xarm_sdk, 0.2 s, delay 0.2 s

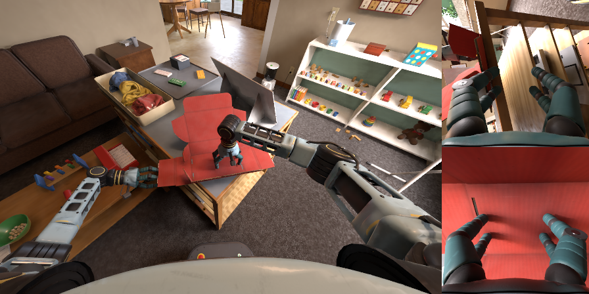R 482 -51 836, 0 0 -100, -14 99 0, 86, tips 19 -51 131, 19 52 131, -19 51 131, -19 -51 131. L 436 268 790, 14 -90 -42, -6 42 -91, 49, tips 19 33 131, 19 -33 131, -19 -33 131, -19 33 131. Base. Head -3 53. Camera 126 -2 1415, 61 -3 -80, -5 -100 0
right.set_servo_cartesian([482.5, -51.0, 836.1, -179.8, 0.1, -171.8])
right.set_gripper_position(655)
right.move_thumb(18.6, -50.6, 131.1)
right.move_index(18.6, 51.6, 130.8)
right.move_middle(-18.6, 50.7, 130.6)
right.move_ring(-18.6, -50.9, 131.2)
left.set_servo_cartesian([436.1, 268.5, 790.1, -114.9, 0.4, -171.5])
left.set_gripper_position(375)
left.move_thumb(18.7, 32.9, 131.3)
left.move_index(18.6, -32.5, 131.1)
left.move_middle(-18.6, -32.5, 131.3)
left.move_ring(-18.6, 32.8, 131.3)
base.move(0.0, 0.0, 0.0)
head.move(-2.9, 52.6)

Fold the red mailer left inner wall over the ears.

right.set_servo_cartesian([482.2, -51.8, 831.4, -180.0, 0.1, -171.8])
right.set_gripper_position(668)
right.move_thumb(18.5, -50.5, 131.3)
right.move_index(18.6, 52.7, 130.8)
right.move_middle(-18.6, 50.7, 131.0)
right.move_ring(-18.6, -50.5, 131.4)
left.set_servo_cartesian([438.5, 252.4, 855.5, -118.4, 0.0, -171.4])
left.set_gripper_position(378)
left.move_thumb(18.7, 33.1, 131.4)
left.move_index(18.6, -32.9, 131.1)
left.move_middle(-18.6, -32.9, 131.4)
left.move_ring(-18.6, 33.1, 131.3)
